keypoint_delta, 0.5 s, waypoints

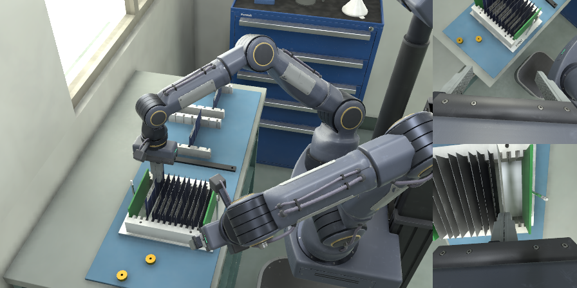R -160 932 866, -2 100 -8, -97 0 23, 0. L 11 786 568, -23 85 48, 90 0 43, 110. Base. Camera 1058, 0 68 73, 100 0 0

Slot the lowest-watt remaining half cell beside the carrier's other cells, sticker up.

R497534486504501516504501516 L500500500 B500501500
